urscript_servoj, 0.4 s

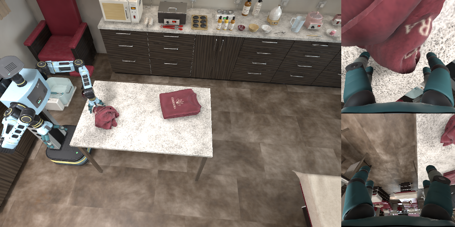R joints 109 68 -65 95 -94 116 129, 469 -399 400, 36 -10 -93, 26 97 0, 112, tips 19 -66 131, 19 66 131, -19 66 131, -19 -66 131. L joints 80 29 -90 92 -99 85 -79, 480 84 49, -1 0 -100, -80 -60 0, 112, tips 19 66 131, 19 -66 131, -19 -66 131, -19 66 131. Torso joints 658. Base. Camera 1212 -928 1540, -4 56 -83, 100 8 1
servoj([1.9067, 1.1830, -1.1341, 1.6615, -1.6441, 2.0166, 2.2531]) # right
rq_move(0) # right
set_thumb([0.019, -0.066, 0.131]) # right
set_index([0.019, 0.066, 0.131]) # right
set_middle([-0.019, 0.066, 0.131]) # right
set_ring([-0.019, -0.066, 0.131]) # right
servoj([1.3882, 0.5027, -1.5723, 1.6083, -1.7337, 1.4913, -1.3801]) # left
rq_move(0) # left
set_thumb([0.019, 0.066, 0.131]) # left
set_index([0.019, -0.066, 0.131]) # left
set_middle([-0.019, -0.066, 0.131]) # left
set_ring([-0.019, 0.066, 0.131]) # left
set_torso([0.658])
set_base([0.000, 0.000, 0.0000])

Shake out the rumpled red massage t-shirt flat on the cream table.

servoj([1.3685, 0.4994, -1.5854, 1.5998, -1.7521, 1.4680, -1.3815]) # left
set_base([0.000, 0.000, -0.0002])
